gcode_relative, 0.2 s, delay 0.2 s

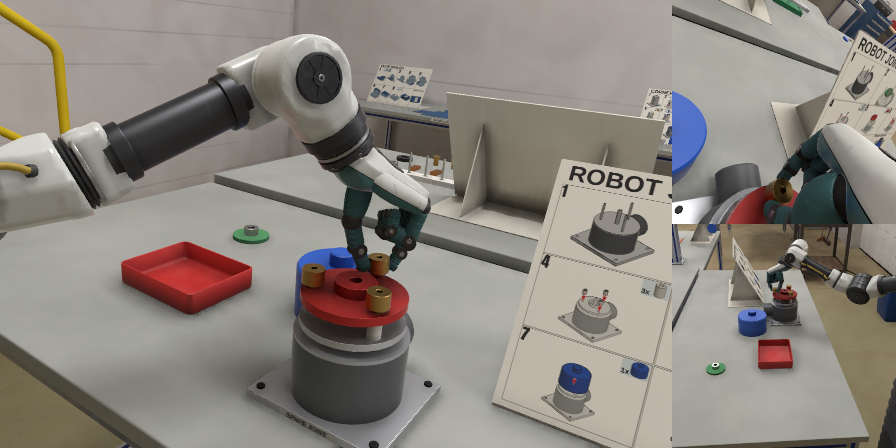R 565 -620 152, 1 1 -100, 82 -57 0, 9, tips 17 30 124, 15 64 125, 7 45 63, -10 43 56, -22 42 51. Base. Camera 79 -900 387, 77 54 -33, 60 -80 8

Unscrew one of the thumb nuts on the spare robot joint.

G91 G1 X0.0 Y0.0 Z0.0 A0.0 B0.0 C0.0 S16.1
M100 (thumb) -0.1 -2.4 0.4
M100 (index) -0.2 2.5 0.3
